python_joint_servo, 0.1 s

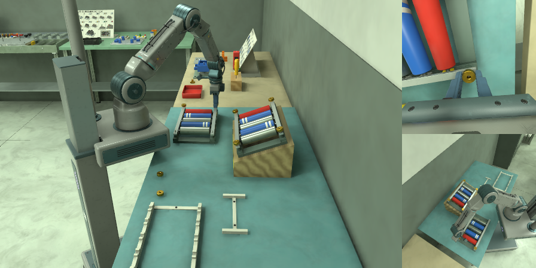R joints -6 47 15 98 -18 38 -108, 574 159 916, 0 0 -100, 65 76 0, 25. Torso joints 613. Base. Camera -359 -1313 1637, 44 77 -46, 86 -51 -3
arm.servo_j([-0.107, 0.825, 0.265, 1.702, -0.317, 0.657, -1.886])
arm.gripper.move(0.025)
torso.move(0.613)
base.move(0.000, 0.000, 0.000)

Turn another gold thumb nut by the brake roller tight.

arm.servo_j([-0.209, 0.809, 0.125, 1.704, -0.149, 0.635, -1.481])
arm.gripper.move(0.000)
